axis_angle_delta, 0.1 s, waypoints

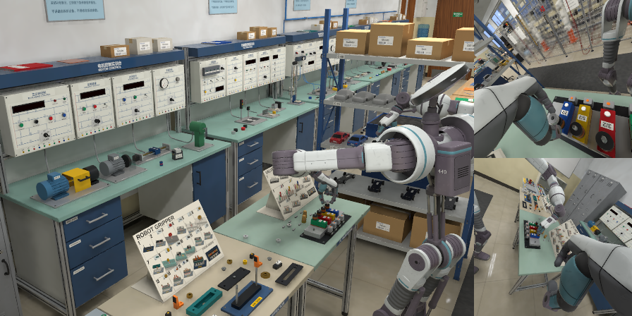R 598 -401 384, 0 0 -100, 17 99 0, 22, tips 24 29 133, 25 88 135, 9 54 92. L 555 67 113, 0 0 -100, 36 93 0, 16, tips 22 -31 153, 24 -80 155, 9 -55 85. Base. Camera -1105 1653 1169, 81 -49 -34, -52 -86 0

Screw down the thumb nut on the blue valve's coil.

right position: 0.0 0.0 0.1; rotation: -0.38 0.92 0.05 0.2; gripper: 2.3; thumb: 0.0 0.0 0.0; index: 0.0 0.0 0.0; middle: 0.0 -0.1 0.0
left position: 0.0 0.0 0.0; rotation: -0.98 0.20 0.04 0.7; gripper: 0.0; thumb: 0.2 -1.6 -0.3; index: 0.2 1.5 -0.3; middle: 0.0 0.0 0.1
base: 0.0 0.0 0.0
